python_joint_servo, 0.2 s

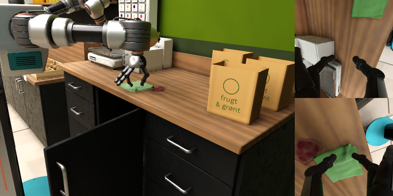R joints 89 40 -96 96 -90 82 65, 533 -178 922, 0 4 -100, -99 16 0, 39, tips 0 -29 145, 23 103 129, 0 28 147, -23 102 129. L joints 111 25 -94 111 -100 91 -84, 516 79 1082, 49 9 -87, -85 -16 -50, 45, tips 0 32 145, 23 -102 129, 0 -31 147, -23 -102 129. Torso joints 677. Base. Camera 6 -1209 1264, 47 82 -34, 87 -49 2
right.servo_j([1.559, 0.699, -1.667, 1.673, -1.573, 1.436, 1.137])
right.gripper.move(0.039)
right.move_thumb(0.000, -0.029, 0.145)
right.move_index(0.023, 0.103, 0.129)
right.move_middle(0.000, 0.028, 0.147)
right.move_ring(-0.023, 0.102, 0.129)
left.servo_j([1.938, 0.428, -1.643, 1.933, -1.751, 1.586, -1.463])
left.gripper.move(0.045)
left.move_thumb(0.000, 0.032, 0.145)
left.move_index(0.023, -0.102, 0.129)
left.move_middle(0.000, -0.031, 0.147)
left.move_ring(-0.023, -0.102, 0.129)
torso.move(0.677)
base.move(0.000, 0.000, 0.000)

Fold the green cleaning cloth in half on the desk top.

right.servo_j([1.564, 0.686, -1.667, 1.663, -1.567, 1.448, 1.130])
right.move_middle(0.000, 0.027, 0.146)
left.move_index(0.023, -0.102, 0.130)
